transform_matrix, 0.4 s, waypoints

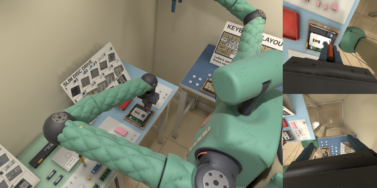R 543 -718 1225, 0 0 -100, 0 -100 0, 110. L 477 -186 899, 0 0 -100, -100 2 0, 16. Camera 174 535 1978, 27 -57 -78, -90 -44 0
right matrix: 1.000 -0.001 -0.001 0.543 -0.001 -1.000 0.001 -0.718 -0.001 -0.001 -1.000 1.225; gripper: 0.110
left matrix: -0.019 -1.000 0.001 0.477 -1.000 0.019 -0.001 -0.186 0.001 -0.001 -1.000 0.899; gripper: 0.016

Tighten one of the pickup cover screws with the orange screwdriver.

right matrix: 1.000 0.000 -0.001 0.543 0.000 -1.000 0.001 -0.718 -0.001 -0.001 -1.000 1.226
left matrix: -0.140 -0.990 0.000 0.478 -0.990 0.140 0.001 -0.185 -0.001 0.000 -1.000 0.897; gripper: 0.009
